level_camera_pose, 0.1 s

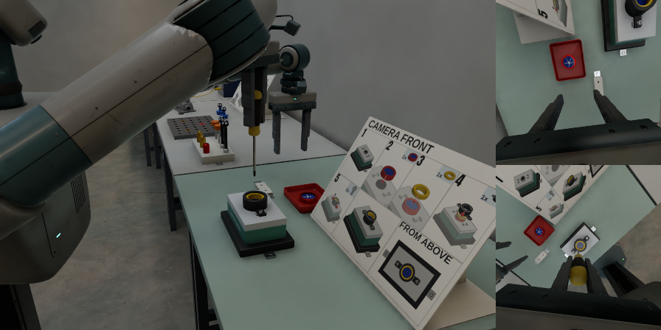R 13 223 828, 0 100 0, -59 0 -81, 29. L 124 374 1062, 0 100 0, -96 0 -30, 75. Base. Camera 511, 0 37 93, 100 1 0
R503556457500600500441500419029 L531593516500600500404500470075 B500500500

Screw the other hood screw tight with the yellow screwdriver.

R502556462500600499500499400020 L531594516500600500404500470075
